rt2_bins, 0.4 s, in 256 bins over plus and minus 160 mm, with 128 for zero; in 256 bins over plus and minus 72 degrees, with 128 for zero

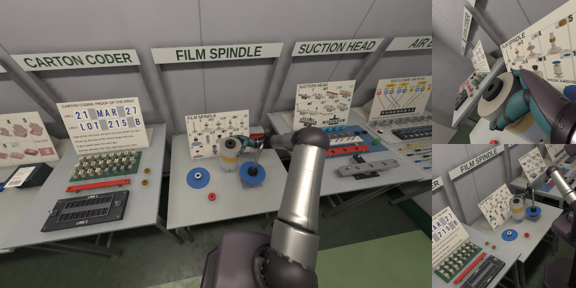R 552 205 211, -70 68 -21, 70 72 0, 96, tips 14 -15 121, 19 113 120, 2 112 122, -14 111 120, -30 104 102. Base. Head 13 48. Camera 22 172 826, 65 15 -75, 22 -98 0

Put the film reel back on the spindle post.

0 130 133 193 129 129 125 0 127 128 128 128 128 128 128 128 128 128 127 129 128 128 128 128 128 128 128 128
